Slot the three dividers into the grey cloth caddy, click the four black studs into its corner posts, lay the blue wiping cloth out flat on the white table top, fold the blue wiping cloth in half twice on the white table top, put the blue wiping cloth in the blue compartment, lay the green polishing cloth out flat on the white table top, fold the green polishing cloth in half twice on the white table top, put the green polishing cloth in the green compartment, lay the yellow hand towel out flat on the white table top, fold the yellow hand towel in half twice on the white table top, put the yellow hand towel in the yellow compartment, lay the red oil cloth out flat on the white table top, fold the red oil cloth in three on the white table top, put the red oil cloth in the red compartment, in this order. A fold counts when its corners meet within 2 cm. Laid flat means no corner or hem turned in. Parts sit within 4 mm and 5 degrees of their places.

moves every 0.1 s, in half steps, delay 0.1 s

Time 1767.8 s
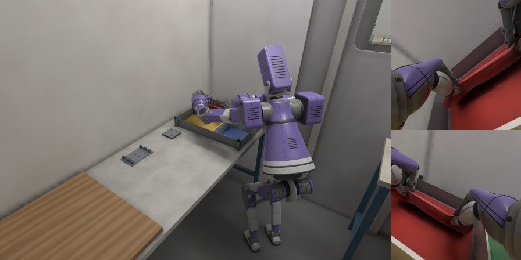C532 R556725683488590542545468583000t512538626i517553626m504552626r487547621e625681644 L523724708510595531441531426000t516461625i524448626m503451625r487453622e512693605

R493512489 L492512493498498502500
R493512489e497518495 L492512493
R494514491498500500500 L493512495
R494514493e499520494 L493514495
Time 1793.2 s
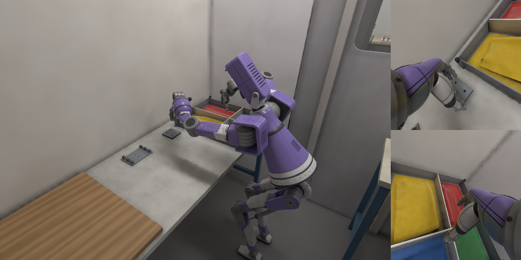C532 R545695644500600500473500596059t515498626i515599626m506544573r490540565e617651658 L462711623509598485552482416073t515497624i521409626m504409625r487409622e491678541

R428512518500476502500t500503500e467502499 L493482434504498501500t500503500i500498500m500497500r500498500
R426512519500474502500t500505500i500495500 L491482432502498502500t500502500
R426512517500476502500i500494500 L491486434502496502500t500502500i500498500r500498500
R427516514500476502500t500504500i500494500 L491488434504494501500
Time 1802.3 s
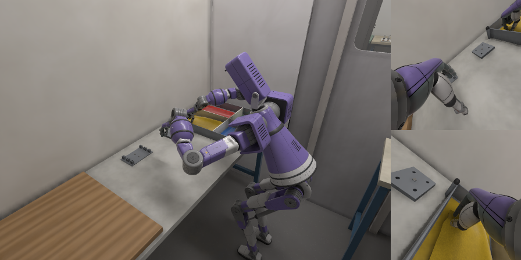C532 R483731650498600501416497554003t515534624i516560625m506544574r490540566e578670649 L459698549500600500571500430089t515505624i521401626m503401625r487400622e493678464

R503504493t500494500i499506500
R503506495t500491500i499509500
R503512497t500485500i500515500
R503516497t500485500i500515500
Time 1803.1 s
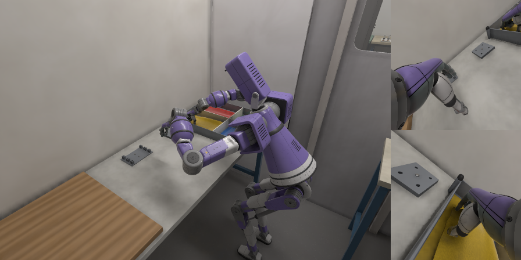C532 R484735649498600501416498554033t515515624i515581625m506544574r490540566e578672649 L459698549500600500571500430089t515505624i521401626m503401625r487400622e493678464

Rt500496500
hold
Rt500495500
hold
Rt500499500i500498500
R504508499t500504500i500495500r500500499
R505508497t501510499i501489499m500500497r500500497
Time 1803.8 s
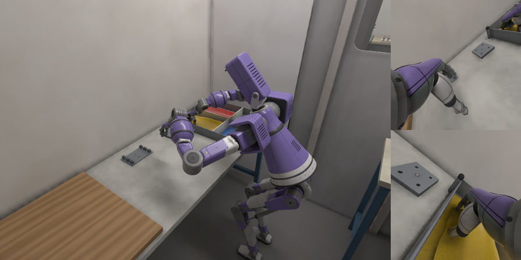C532 R484735649499600501416498554033t515514624i515581625m506544574r490540566e578673649 L459698549500600500571500430089t515505624i521401626m503401625r487400622e493678464

R505508497t502518498i502482498
R503508497t502522496i502480496m500500497r500500497
R503508497500502500500t502520496i502485496m500500497r500500497
Rt500513498i500493499m500500497
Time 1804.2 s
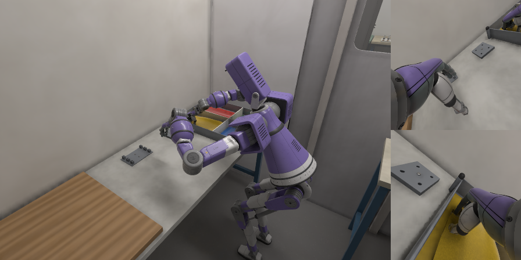C532 R485735648499600501416498554013t516526623i517563623m506544571r490540563e579673649 L459698549500600500571500430089t515505624i521401626m503401625r487400622e493678464

R503506497t500503501i500500501m500500497r500500497
R505504497t499499501i499501501m500500497r500500497
R505506497t499498501i499501501m500500497
R505506497r500501498
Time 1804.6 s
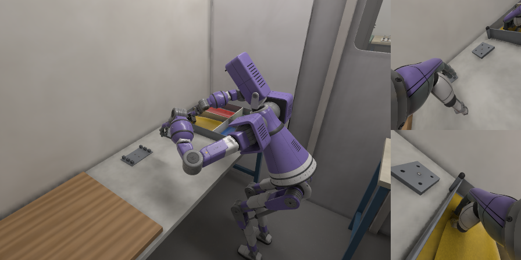C532 R485736647498600501416498555002t516536622i517561623m507544567r490540559e579673650 L459698549500600500571500430089t515505624i521401626m503401625r487400622e493678464

R505506497t500496502i500501501m500500501r500500501
R505504497t500492502i500503501m500499505r500500505
Rt499491502i499504501r500500507e500494500
Rt499490502i499504501r500499506
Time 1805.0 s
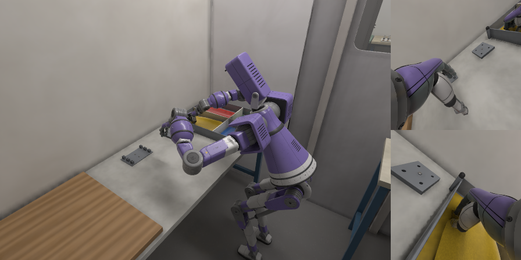C532 R486735647498600501416498555003t516535622i516564625m507544567r490541560e580673650 L459698549500600500571500430089t515505624i521401626m503401625r487400622e493678464

Rt499491502i499504501m500500502r500500504
Rt499491502m500500502
Rt499490502m500500502
Rt499490502i499503500m500500502
Rt499497501i500498499m499501503
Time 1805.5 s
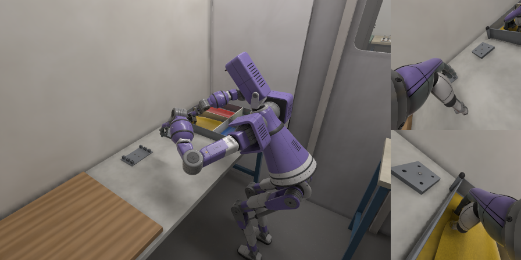C532 R486735647498600501416498555010t515530624i515567626m507543572r490540566e580672650 L459698549500600500571500430089t515505624i521401626m503401625r487400622e493678464

R504506499t500503499i501493498m499501501r500500498
Rt501509498i502487497m500500498r500500497
R503508497t501515496i503481495m500500497
R503508497t502517494i503482494m500500497r500500497
Rt501515495i502487495m500500497r500500497
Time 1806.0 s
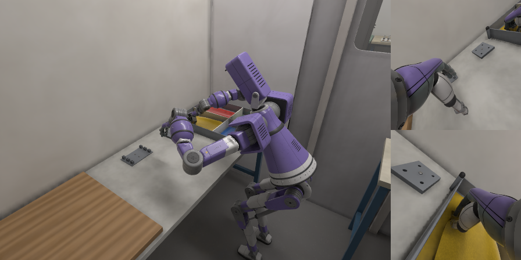C532 R487736646499600501416498555000t516535623i516557623m506543571r490541564e580672650 L459698549500600500571500430089t515505624i521401626m503401625r487400622e493677464

R502506498t501514495i502487495m500500497
Rm500500497r500500497
R504506499t501514495i502486495m500500497
Rt501515495m500500497r500501497
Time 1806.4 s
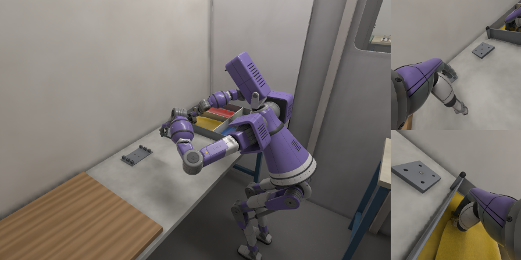C532 R487736646499600501416498555000t516538622i516556623m506543568r490541561e580672650 L459698549500600500571500430089t515505624i521401626m503401625r487400622e493677464

Ri503485494m500500497r500501497
Rm500500497
Rt502515494i503484494m500501498r500501498
R502506498t501515494
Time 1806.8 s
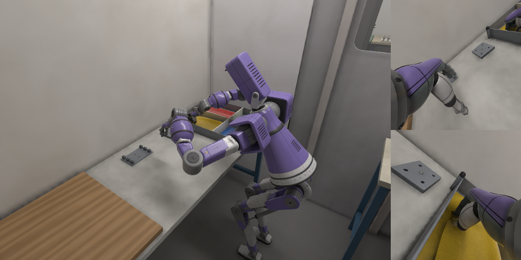C532 R487736646498600501416498555000t516539623i517556624m506544564r490542557e581672650 L459698549500600500571500430089t515505624i521401626m503401625r487400622e493677464

Rm500501499r500501499
Rt501516494i502483493
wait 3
R504504499
R504502499
R502498500
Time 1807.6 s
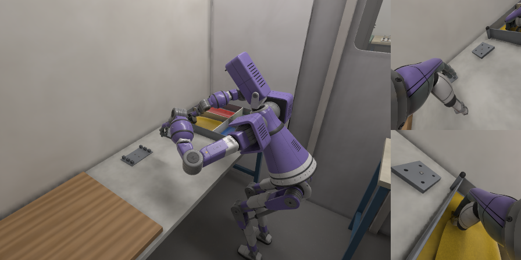C532 R487735646498600501416498555000t516539623i516556624m506545563r490543556e581672650 L459698549500600500571500430089t515505624i521401626m503401625r487400622e493677464

R500494502
R498490502i503483493
R498486502t501517493
R497484505
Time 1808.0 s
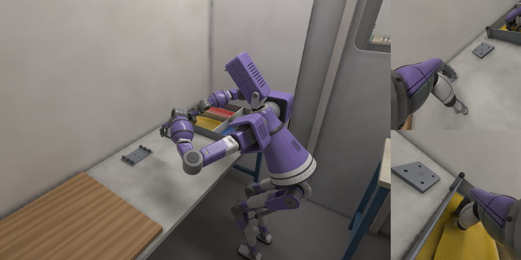C532 R487734646499600501416499555000t515539623i516555624m506545562r490543556e581672651 L459698549500600500571500430089t515505624i521401626m503401625r487400622e493678464

R495486507
R497488505
R498492502
R500496502
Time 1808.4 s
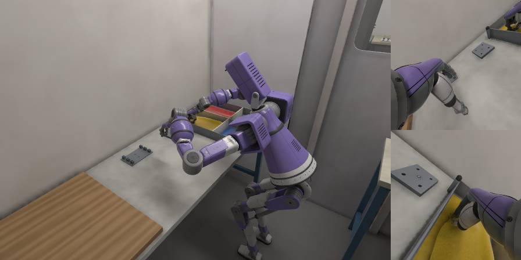C532 R487731647499600501416498555000t514539623i516555624m506545562r490543556e581670651 L459698549500600500571500430089t515505624i521401626m503401625r487400622e493677464

hold
hold
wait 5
R502496502
R503490503
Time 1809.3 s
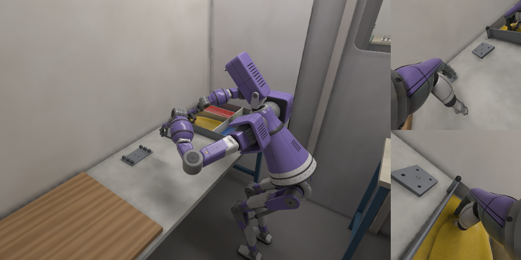C532 R487731647499600501416498555000t513539623i516555624m506545563r490543556e581670651 L459698549500600500571500430089t515505624i521401626m503401625r487400622e493677464

R508482507
R510478508
R510478510
R511478512
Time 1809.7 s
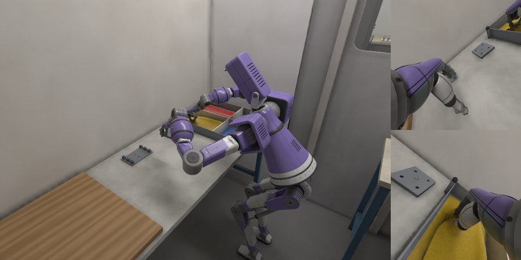C532 R488727649499600501416498555000t513539623i516555624m506545562r490543556e583669652 L459698549500600500571500430089t515505624i521401626m503401625r487400622e493677464

R513480511
R515482513e516484507
R518484515
R519484512
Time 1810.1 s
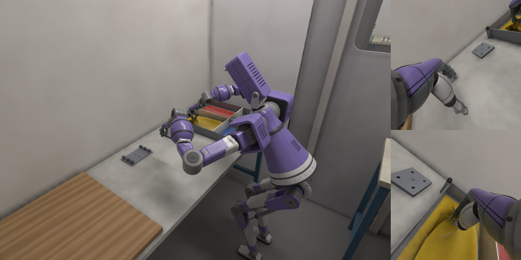C532 R491722652499600501416498555000t513539623i516555624m506545562r490543556e586666653 L459698549500600500571500430089t515505624i521401626m503401625r487400622e493677464

R514488509
R510490508
hold
hold
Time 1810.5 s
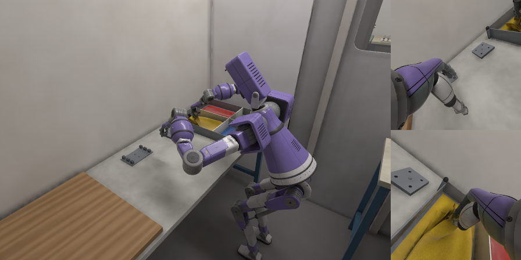C532 R494720654499600501416498555000t513539623i516555624m506545562r490543556e589665654 L459698549500600500571500430089t515505624i521401626m503401625r487400622e493677464

hold
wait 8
R498506500
R496512499
R493518497
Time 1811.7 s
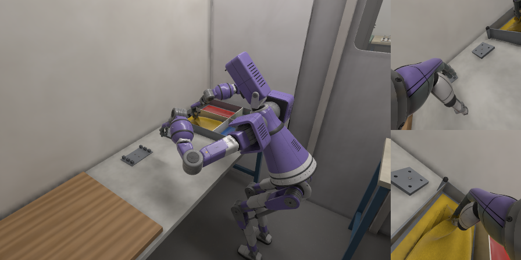C532 R494721654499600501416498555000t513539623i516555624m506545562r490543556e589665654 L459698549500600500571500430089t515505624i521401626m503401625r487400622e493677464

R491522498
R491522498
R491520496
R490518494
